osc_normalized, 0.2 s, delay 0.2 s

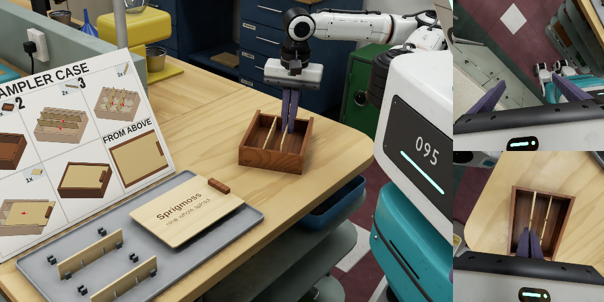R 129 -526 64, 0 -3 -100, 88 -47 1, 3. L 248 279 331, 0 0 -100, 0 -100 0, 128. Base. Camera 526 455 638, -20 -83 -53, -97 23 1

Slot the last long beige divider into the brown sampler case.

[-0.004, 0.003, -0.008, 0.000, 0.000, 0.000, 1.00, 0.000, 0.000, 0.000, 0.000, 0.000, 0.000, -1.00, 0.000, 0.000, 0.000]
